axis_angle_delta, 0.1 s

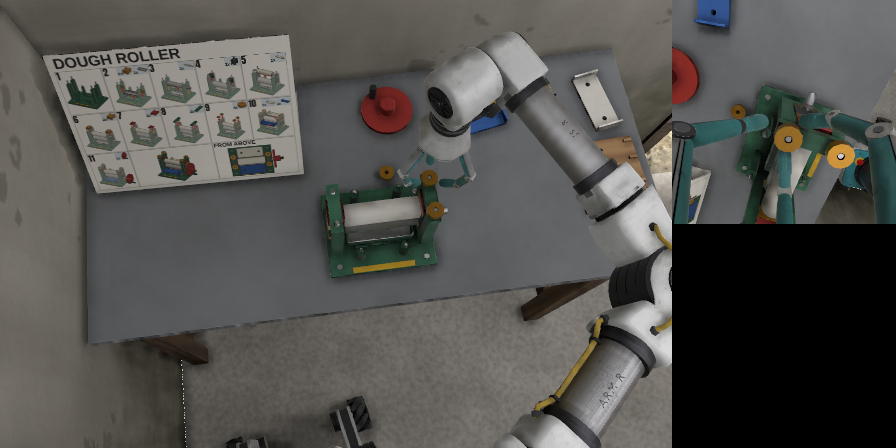R 537 -393 175, 0 -1 -100, -94 35 0, 38, tips 0 -26 199, 22 12 199, -22 13 199. Base. Camera 182 -110 1179, 30 -9 -95, -30 -95 0

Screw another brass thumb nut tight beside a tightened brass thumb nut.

position: -0.5 0.3 0.0; rotation: 0.03 -0.13 -0.99 0.1; gripper: 3.8; thumb: 0.0 0.0 0.0; index: 0.0 0.1 0.0; middle: 0.0 -0.1 0.0
base: 0.0 0.0 0.0
